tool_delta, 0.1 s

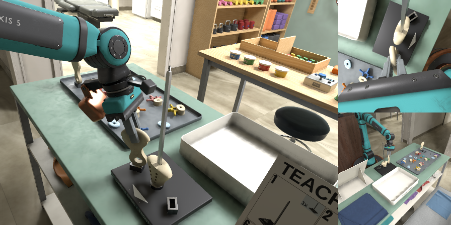R -44 382 504, 33 94 -10, -29 0 -96, 11. Camera 1268, 5 52 85, 99 -10 0

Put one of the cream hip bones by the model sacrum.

R499500501500500500530
